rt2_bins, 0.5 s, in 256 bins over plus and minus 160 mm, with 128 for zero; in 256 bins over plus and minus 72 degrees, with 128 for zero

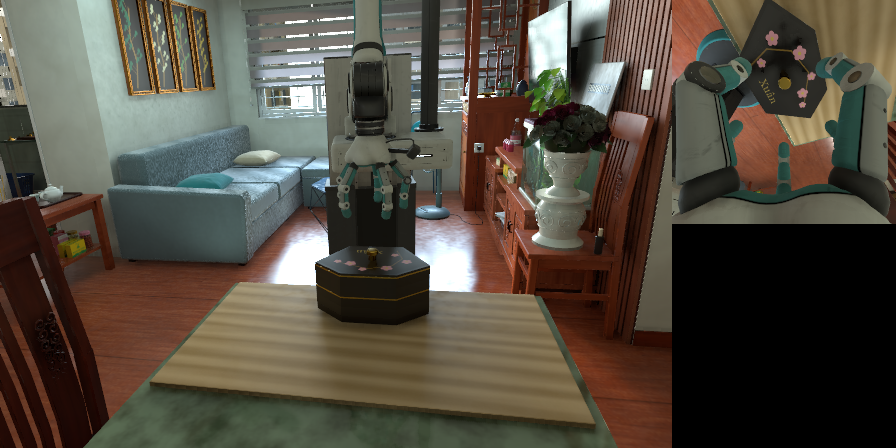R 431 -14 255, 0 0 -100, 7 -100 0, 119, tips 0 -68 147, 64 -21 147, 40 55 147, -40 55 147, -64 -21 147. Base. Camera 1360 -49 514, -95 -5 -31, -3 100 -5

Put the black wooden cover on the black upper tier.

0 128 128 129 128 128 128 61 128 128 128 128 128 128 128 128 128 128 128 128 128 128 128 128 128 128
